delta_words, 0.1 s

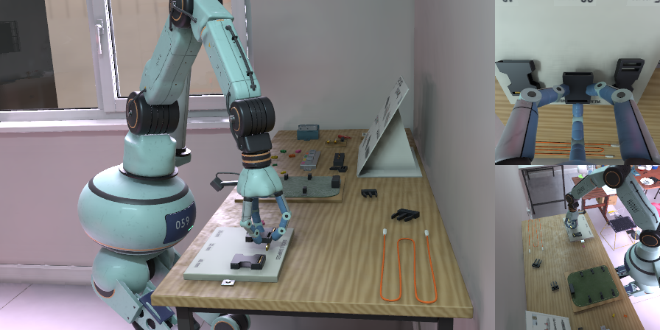R 12 439 1210, 5 100 -2, 65 -2 76, 26, tips 0 -20 145, 17 11 145, -19 12 145. Base. Camera 482, -1 23 97, 100 5 0

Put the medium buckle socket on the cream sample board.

R near 1 tipaway 0 close 15t499507497i489496496m514493494
